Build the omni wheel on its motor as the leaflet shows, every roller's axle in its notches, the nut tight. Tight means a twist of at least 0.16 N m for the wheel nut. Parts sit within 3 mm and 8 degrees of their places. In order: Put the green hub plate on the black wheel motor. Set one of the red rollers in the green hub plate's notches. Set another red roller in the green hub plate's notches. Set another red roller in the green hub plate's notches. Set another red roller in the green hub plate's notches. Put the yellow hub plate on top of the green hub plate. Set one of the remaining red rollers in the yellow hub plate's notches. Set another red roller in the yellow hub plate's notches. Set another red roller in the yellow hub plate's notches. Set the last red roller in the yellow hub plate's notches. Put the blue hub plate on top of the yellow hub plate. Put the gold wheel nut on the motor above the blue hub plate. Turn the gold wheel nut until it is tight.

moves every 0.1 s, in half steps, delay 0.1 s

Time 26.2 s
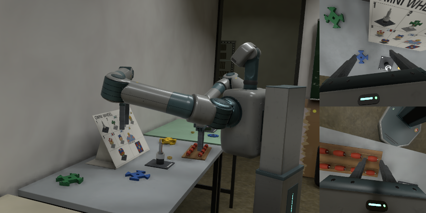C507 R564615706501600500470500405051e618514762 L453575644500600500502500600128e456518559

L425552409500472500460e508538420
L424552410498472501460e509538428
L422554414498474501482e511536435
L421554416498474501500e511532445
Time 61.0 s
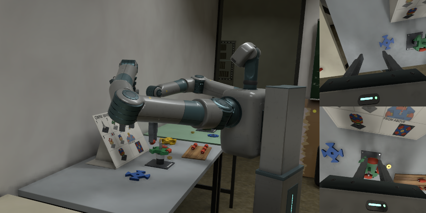C507 R493598675501600500539499592039e560519727 L464565594500600500539500592074e471528515

R502516493500500503500
hold
hold
hold
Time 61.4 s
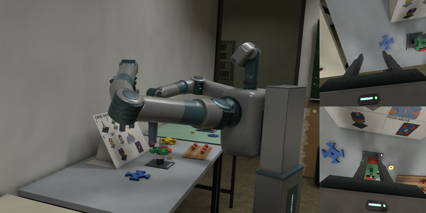C507 R493600673500600500539500592039e559521726 L464565594500600500539500592074e471528515

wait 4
R504500499
R504502499
R504506499
R504510499
R503514500
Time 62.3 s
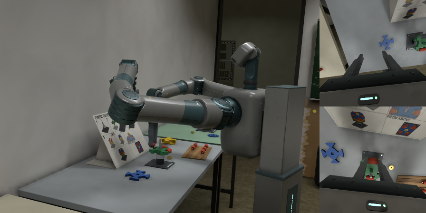C507 R493601673500600500539500592039e559521726 L464565594500600500539500592074e471528515

R503516500
R503516500
R503514500
R503510500
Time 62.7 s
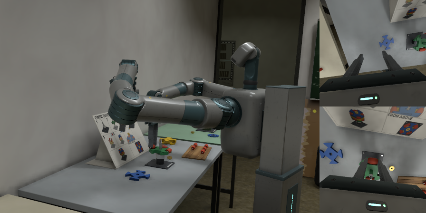C507 R493604673500600500539500592039e558523726 L464565594500600500539500592074e471528515

R503506500
hold
hold
hold
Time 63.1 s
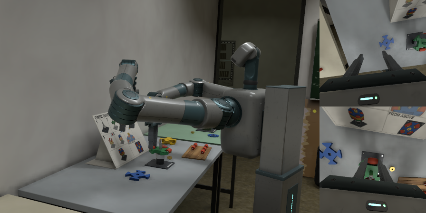C507 R493605673500600500539500592039e558524726 L464565594500600500539500592074e471528515

R503500500500500500515
R503498500500500500513
hold
hold
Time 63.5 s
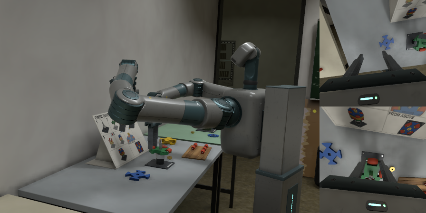C507 R493606673500600500539500592052e558524727 L464565594500600500539500592074e471528515

R503492500
R503484500
R505468506
R509450516
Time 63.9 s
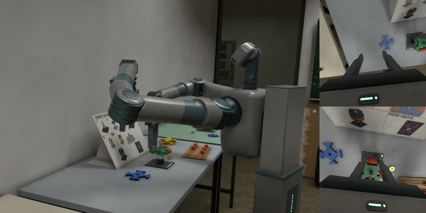C507 R493604673500600500539500592052e558523726 L464565594500600500539500592074e471528515

R520438537500498500500
R534434560e543460538
R549446583
R564462600500496500500
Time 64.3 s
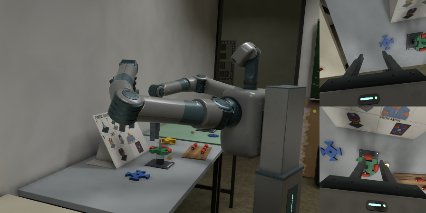C507 R496594680500600500538500592052e563518730 L464565594500600501539500592074e471528515

R578484606
R587498605500496500500
R595510599e596508573
R600520593500496497500e601510570
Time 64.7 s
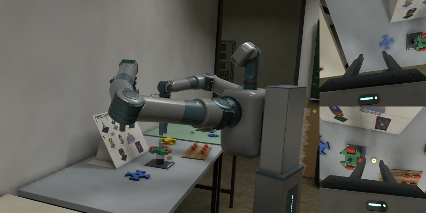C507 R509592698499600500536500593052e578516744 L464565594500600500539500592074e471528515

R606526583500496497500e605514565
R613530576e609520561
R619534567500496500500e612524554
R620538558500496500500e617528551
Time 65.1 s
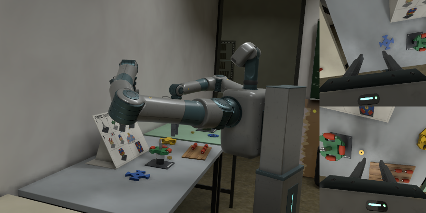C507 R528596713500600500535500594052e597518756 L464565594500600500539500592074e471528515

R623542549e616530543
R624544540500496497500e613528536
R625546532
R621548523502496499500
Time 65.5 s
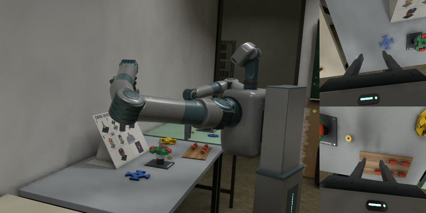C507 R548604721500600500532500595052e618522764 L464565594500600501539500592074e471528515

R609548514
R594544506500498500500
R570536501499498498500
R546528498
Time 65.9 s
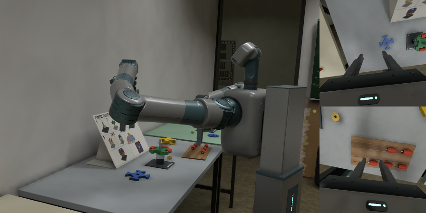C507 R567612724499600500531500595052e636528768 L464564594500600500539500592074e471528515

R524516499
hold
hold
hold
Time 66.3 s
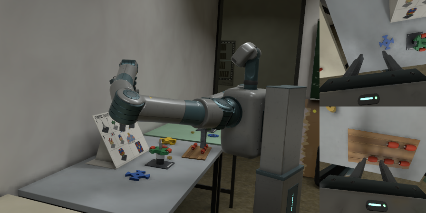C507 R571615723500600500530500595052e641531768 L464565594500600500539500592074e471528515

R504506499
R506514498
R509524498500498500500
R507528500e498512501
R507526500
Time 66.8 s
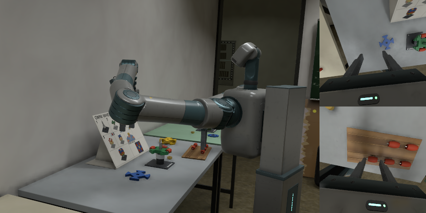C507 R572618723500600500530500595052e641532768 L464565594500600500539500592074e471528515

R504520499
hold
R502504499
hold
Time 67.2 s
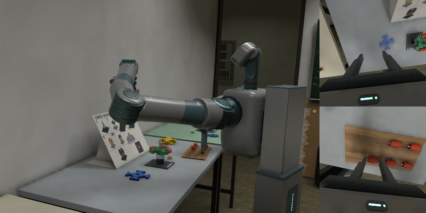C507 R572621723500600500529500596052e641534768 L464565594500600500539500592074e471528515

R502500499500500500460
R503498500500500500460
R503498500500500500460
R503498500500500500490
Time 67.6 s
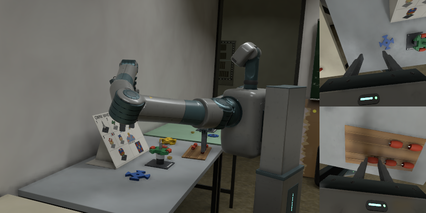C507 R572621723500600500529500596039e641534768 L464565594500600500539500592074e471528515

R502498499500500500490
R499490498501502502490
R496480495501504502500
R489464488500512500500
R478450477500520500500
